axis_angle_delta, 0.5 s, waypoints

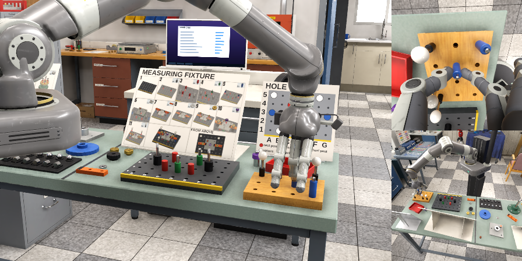R 703 -103 44, 0 0 -100, -77 -64 0, 12, tips 0 -18 175, 30 111 168, 0 17 177, -30 111 167. Base. Camera -22 -921 440, 45 86 -26, 89 -46 1

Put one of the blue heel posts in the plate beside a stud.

position: -0.8 1.0 4.3; rotation: -0.05 0.24 0.97 0.8; gripper: 0.0; thumb: 0.0 1.4 -0.6; index: 0.0 -1.3 0.7; middle: 0.0 -2.2 -0.9; ring: 0.0 -1.4 0.8
base: 0.0 0.0 0.0
